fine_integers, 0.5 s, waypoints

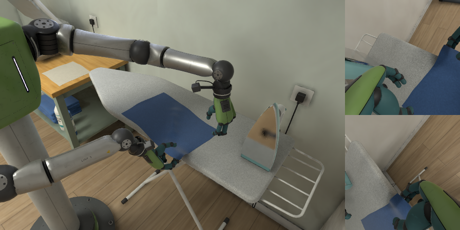R 582 272 905, 23 94 -25, 43 -33 -84, 34, tips 15 22 124, 24 71 125, 6 72 125, -10 40 66, -21 39 59. L 655 422 967, -38 23 -89, -76 47 45, 49, tips 15 -15 124, 24 -79 125, 7 -79 125, -10 -40 66, -22 -39 60. Camera 916 -253 1590, -43 65 -63, 83 55 0
58190,27174,90511,-18392,-2536,-5338,3420,1512,2249,12432,2358,7137,12514,614,7201,12509,-977,4014,6590,-2143,3912,5944,65504,42202,96692,13963,-24895,-5888,4926,1461,-1480,12438,2400,-7884,12535,660,-7928,12521,-976,-3977,6640,-2167,-3915,5961

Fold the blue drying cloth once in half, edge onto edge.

58391,27235,91091,-18360,-2545,-5303,1985,1546,3373,12279,2359,6594,12491,612,6525,12464,-977,4016,6449,-2151,3915,5822,65509,42194,96692,13962,-24896,-5888,4936,1478,-1476,12438,2396,-7846,12538,654,-7876,12519,-976,-3978,6644,-2152,-3916,5973
